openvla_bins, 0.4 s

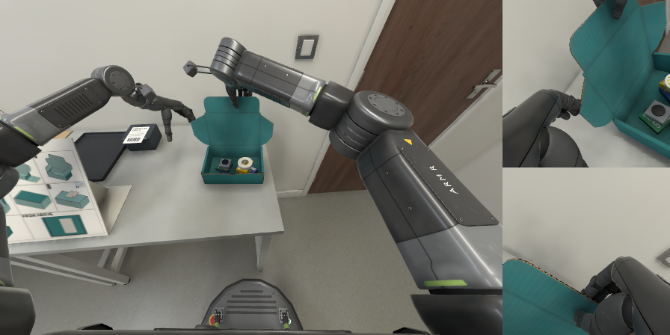R -51 -228 587, 2 47 88, 7 -88 47, 0, tips 15 35 124, 21 49 124, 4 50 125, -13 51 122, -28 56 110. L -246 -137 601, 15 72 68, -53 64 -56, 96, tips 15 13 123, 20 -107 124, 4 -106 125, -12 -107 122, -28 -104 102. Base. Camera 1384, 0 -67 -75

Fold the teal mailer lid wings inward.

128 128 128 128 128 128 0 128 128 128 128 129 128 128 128 128 128 128 128 128 128 128 131 132 125 129 128 127 255 128 128 128 129 129 128 128 128 128 128 128 128 128 128 128 128 128 128
